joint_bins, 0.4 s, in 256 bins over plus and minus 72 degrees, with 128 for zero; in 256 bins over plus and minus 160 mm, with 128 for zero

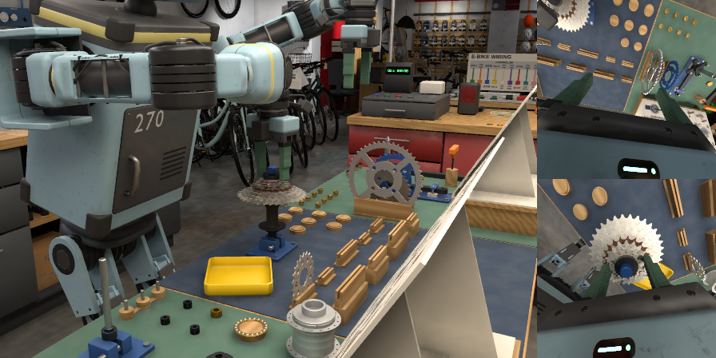R joints 107 10 -92 107 -88 88 26, 353 29 179, 1 0 -100, 95 -32 0, 58. L joints 133 44 -98 96 112 -100 53, 464 238 358, 0 0 -100, 0 100 0, 110. Torso joints 490. Camera 833 -931 451, -44 86 -26, 89 45 0

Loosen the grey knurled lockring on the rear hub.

128 128 128 128 128 128 128 124 128 128 128 128 128 128 128 255 128
